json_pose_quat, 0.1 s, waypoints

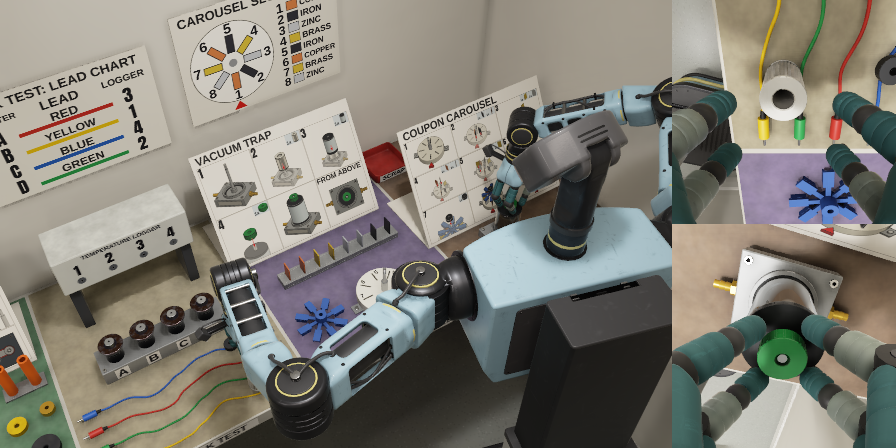R 465 -129 125, 0 0 -100, 52 -85 0, 20, tips 18 -18 131, 19 18 131, -19 18 131, -19 -18 131. L 223 538 123, 0 0 -100, 96 27 0, 55, tips 19 36 131, 19 -35 131, -19 -35 131, -19 36 131. Base. Camera -628 509 1315, 69 -13 -71, -24 -97 -5
{"right": {"position": [0.465, -0.129, 0.125], "rotation": [0.001, -0.963, -0.271, 0.002], "gripper": 0.020, "thumb": [0.018, -0.018, 0.131], "index": [0.019, 0.018, 0.131], "middle": [-0.019, 0.018, 0.131], "ring": [-0.019, -0.018, 0.131]}, "left": {"position": [0.223, 0.538, 0.123], "rotation": [0.002, -0.606, -0.795, 0.000], "gripper": 0.055, "thumb": [0.019, 0.036, 0.131], "index": [0.019, -0.035, 0.131], "middle": [-0.019, -0.035, 0.131], "ring": [-0.019, 0.036, 0.131]}, "base": [0.000, 0.000, 0.000]}

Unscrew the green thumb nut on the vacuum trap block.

{"right": {"position": [0.465, -0.129, 0.126], "rotation": [-0.003, -0.994, 0.109, 0.002], "gripper": 0.006, "thumb": [0.018, -0.010, 0.132], "index": [0.019, 0.011, 0.131], "middle": [-0.019, 0.013, 0.131], "ring": [-0.019, -0.013, 0.131]}, "left": {"position": [0.223, 0.539, 0.124], "rotation": [0.001, -0.610, -0.792, -0.001], "index": [0.019, -0.036, 0.131], "middle": [-0.019, -0.036, 0.131]}, "base": [0.000, 0.000, -0.001]}
